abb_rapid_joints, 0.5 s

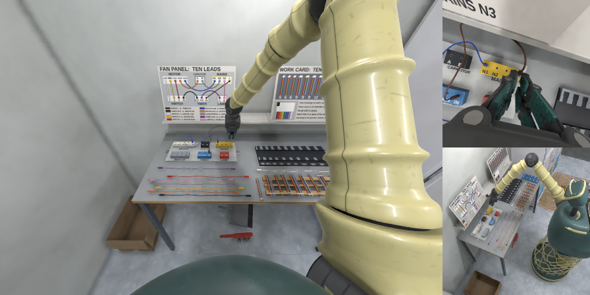R joints 140 15 5 104 -48 -25 53, 815 -314 121, 31 -10 -95, -32 -95 0, 8. Torso joints 579. Base. Head -18 40. Camera 131 -27 638, 73 -24 -64, -31 -95 0
MoveAbsJ [140.3,14.7,5.1,103.6,-47.8,-24.6,52.8], vmax, fine, tool0;
g_MoveTo 8.4;
Set_torso [579.5];
Set_base [0.0,0.0,0.0];
Set_head [-18.1,40.0];

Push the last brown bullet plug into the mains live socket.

MoveAbsJ [136.7,12.7,3.2,103.5,-48.2,-19.9,54.3], vmax, fine, tool0;
g_MoveTo 4.2;
